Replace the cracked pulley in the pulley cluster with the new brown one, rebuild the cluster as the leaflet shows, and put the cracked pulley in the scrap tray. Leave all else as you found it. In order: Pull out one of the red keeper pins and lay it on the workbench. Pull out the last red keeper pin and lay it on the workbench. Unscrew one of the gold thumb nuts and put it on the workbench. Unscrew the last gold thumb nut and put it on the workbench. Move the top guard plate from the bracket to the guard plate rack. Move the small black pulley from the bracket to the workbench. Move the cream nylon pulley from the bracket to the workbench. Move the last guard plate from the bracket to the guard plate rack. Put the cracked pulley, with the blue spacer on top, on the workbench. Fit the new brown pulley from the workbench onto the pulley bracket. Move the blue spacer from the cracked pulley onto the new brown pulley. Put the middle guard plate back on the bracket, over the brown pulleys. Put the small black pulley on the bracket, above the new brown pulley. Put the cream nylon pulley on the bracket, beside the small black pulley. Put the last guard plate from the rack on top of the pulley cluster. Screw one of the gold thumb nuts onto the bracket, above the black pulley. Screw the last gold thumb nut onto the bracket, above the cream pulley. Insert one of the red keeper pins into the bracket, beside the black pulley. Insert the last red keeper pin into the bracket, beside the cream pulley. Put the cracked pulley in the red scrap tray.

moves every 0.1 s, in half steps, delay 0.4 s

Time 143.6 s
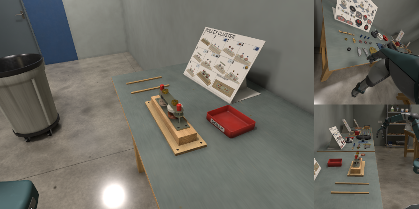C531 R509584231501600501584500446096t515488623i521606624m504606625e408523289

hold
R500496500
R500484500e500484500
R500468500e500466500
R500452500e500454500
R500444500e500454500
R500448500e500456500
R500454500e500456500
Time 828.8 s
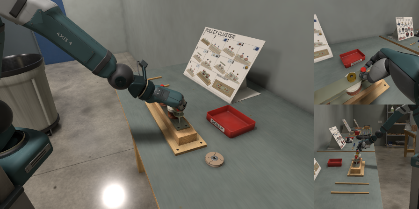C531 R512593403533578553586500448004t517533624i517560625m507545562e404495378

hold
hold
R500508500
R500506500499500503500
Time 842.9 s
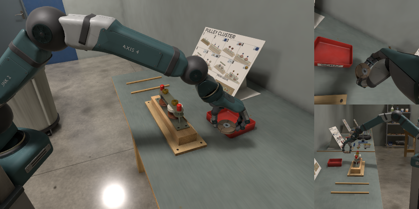C531 R550600385501599514599501485050t515514624i521579625m504579625e436518375

R521496555511506496500
R520498553510504497500
R521500550510504497500
R521504546510504497500
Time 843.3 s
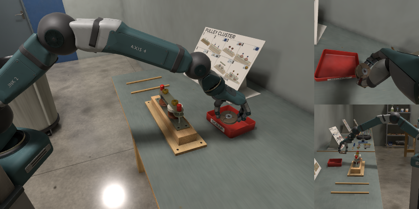C531 R555599397504597522598501480050t515514624i521579625m504579625e439521379

R520510539508504498500
R515520535506502499500
R511530528505502497500
R508528518
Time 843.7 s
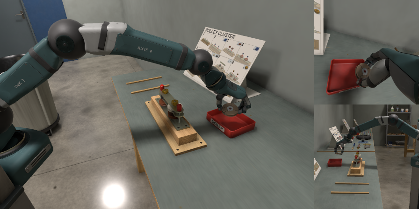C531 R559599407506596529597500477050t514514624i521579625m504579625e442526383

R503516510502500499500
hold
hold
hold
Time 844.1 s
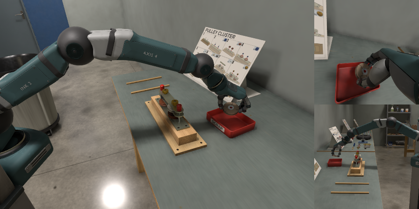C531 R562604414508594533597500475050t514514624i521579625m504579625e445531386

R502504499
R503512501
R503522501
R504528503
R503530501
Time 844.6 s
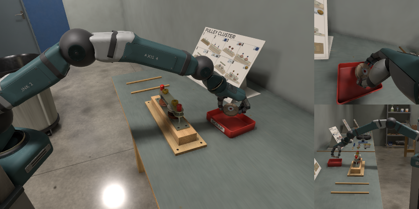C531 R562605415508594533597500475050t514514624i521579625m504579625e446532386

R500530500
R499528498
R500522500
R500514500
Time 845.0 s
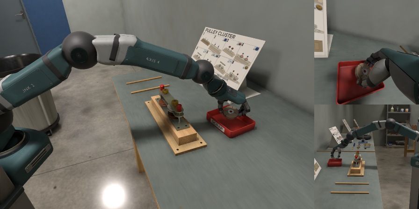C531 R563609415508594533597500476050t514514624i521579625m504579625e447534386

hold
hold
hold
hold
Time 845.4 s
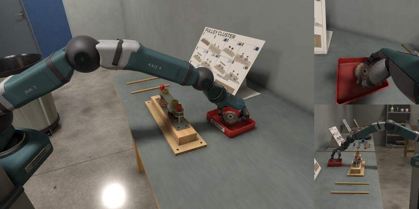C531 R563615415508594533597500476050t514514624i521579625m504579625e448537387

R500500500
R500502500
R503506501
R503506501
R501506502
R500502500
R498504501
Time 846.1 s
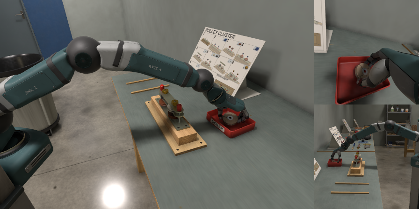C531 R563616415508594533597500476050t514514624i521579625m504579625e448537387

R497504499
R498504501
R500504500t502517498
R500506500
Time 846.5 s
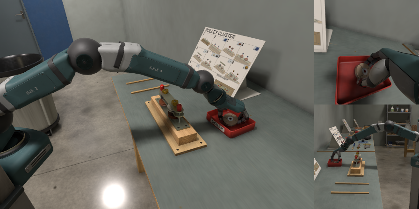C531 R563617415508594533597500476050t514514624i521579625m504579625e449538387

R500504500
R500504500
R500506500
R500506500
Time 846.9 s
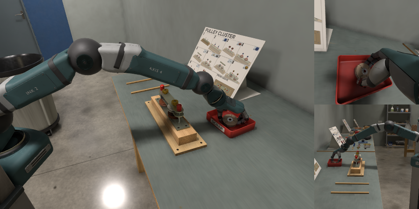C531 R563618415508594533597500476050t515514624i521579626m504579625e449539387

hold
R500500500
hold
hold
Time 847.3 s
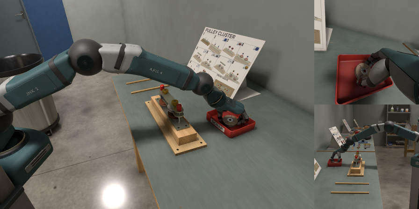C531 R563619415508594533597500476050t516514625i521579626m504578625e449539387

hold
hold
hold
Rt500509499i500494499m500497500
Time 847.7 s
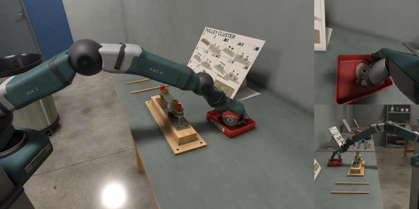C531 R563619415508594533597500476050t516514625i521579626m504578625e449539387

Rt500501500i500499500m500499500
Rt500498500i500502500m500502500
Rt500496500i500504500m500504500
Rt500495500i500506500m500507500
Rm500507500
Rt500498500i500502500m500506500
Rm500504500
hold
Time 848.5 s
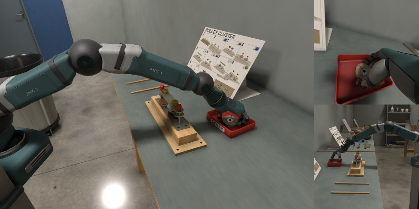C531 R563619415508594533597500476054t516511625i521581626m504580625e449539387

R498500501
hold
Rm501500501
hold
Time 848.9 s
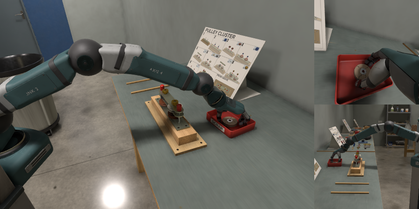C531 R563619415508594533597500476064t516508625i521585626m504587625e449539387

Rm501499501
Rt500501500m500498500
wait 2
R501496502m499498500
R500490500
R500484500
R500478500
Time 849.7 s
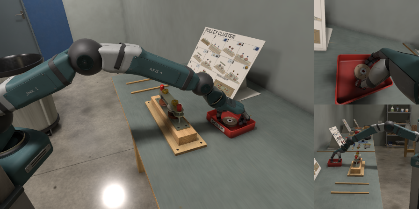C531 R563619415508594533597500476063t516508625i521585626m505586626e449539387

R502468499
R500460500
R500456500m500501500
R500458500
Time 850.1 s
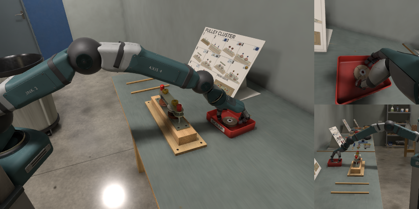C531 R563616415508594533597500476062t516508625i521585626m504585626e449538387

R500474500
hold
hold
hold
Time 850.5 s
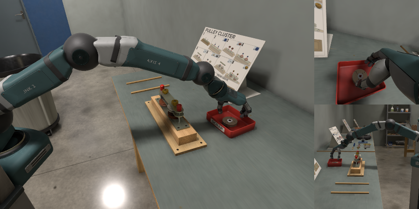C531 R563608415508594533597500476062t516508625i521585626m504585626e447535387

R493482499t500488500i500512500m500512500
R487462498t500479499i500520499m500521500
R484444495
R480440493502502499500
R474442489
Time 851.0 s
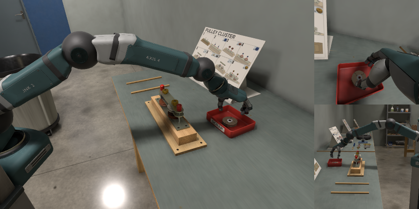C531 R563606415508594533597500476062t516508625i521585626m504586626e447534386

R464446488502502499500
R456446486502502499500
R449444482503504501500
R444444481
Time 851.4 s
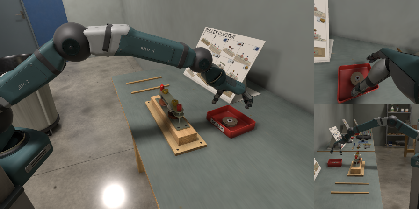C531 R560596414509594533597500475096t516489623i522605624m504606626e443527386

R442442482501504502500
R441440485503504501500
R437442485503504501500
R429458482503504501500
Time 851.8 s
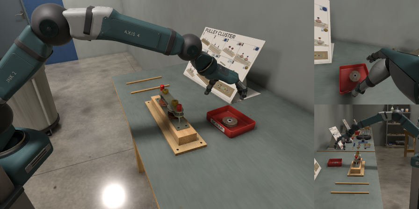C531 R552585411511593535596499473096t516488623i522605625m504606626e433515383

R421478477503504501500
R417490478503504501500
R415494479503506501500
R415496479504506500500
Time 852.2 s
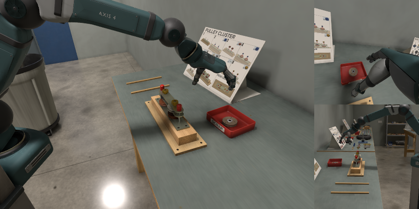C531 R539573408512593536595500470096t516488623i522605625m504606626e420504381

R414498477502506499500
R415498474502506499500
R416500473503506501500
R422512475
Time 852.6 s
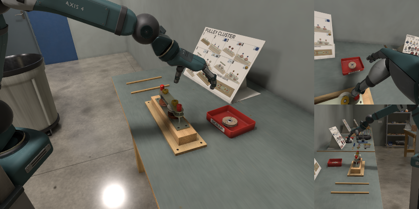C531 R523570403514592538594500466096t516488623i522605625m504606626e404495378

R428524478501504502500
R435530481
R438530484501502502500
R443530484498502501500
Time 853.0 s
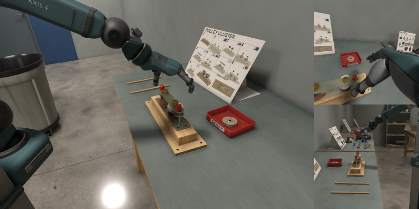C531 R505569398517590539593499462096t516488623i522605625m504606626e387490375

R448526485
R452524488501502502500
R455522488501502502500
R473514492
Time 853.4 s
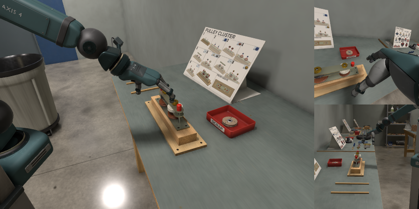C531 R491575394518590539592499460096t516488623i522605625m504606626e376489373

hold
R500502500
hold
hold
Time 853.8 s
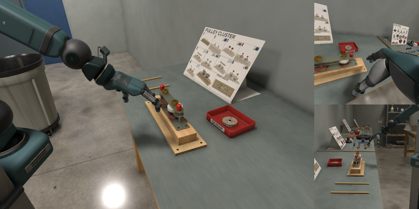C531 R481580391518590539591500458096t516488623i522605625m504606626e368489373

R500500500500500500500
hold
hold
hold
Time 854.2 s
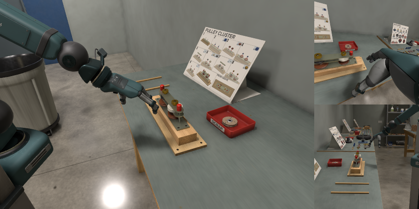C531 R479580390518590539591500458096t516488623i522605625m504606626e367489373

hold
hold
hold
hold
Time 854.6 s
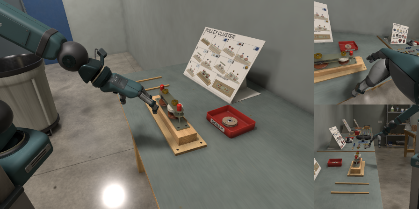C531 R479580390518590539591500458096t516488623i522605625m504606626e367489373

hold
hold
hold
hold
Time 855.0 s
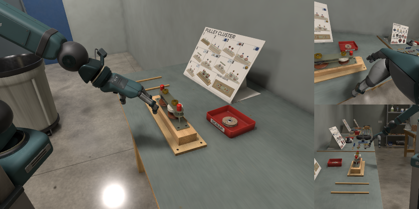C531 R479581390518590539591500458096t516488623i522605625m504606626e367489373

done
